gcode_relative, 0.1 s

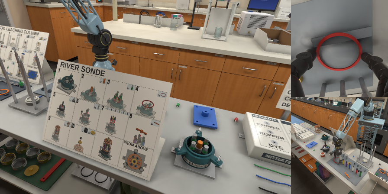R 761 -137 31, 0 0 -100, -50 -87 1, 97, tips 0 -62 176, 30 112 166, 0 58 178, -30 113 167. Base. Camera 3 -413 480, 86 6 -51, 11 -99 6

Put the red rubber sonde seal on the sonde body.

G91 G1 X0.0 Y-0.1 Z1.4 A0.0 B0.0 C0.0 S82.2
M100 (thumb) 0.0 0.9 -0.2
M100 (index) 0.0 -2.5 1.8
M100 (middle) 0.0 -1.2 -0.1
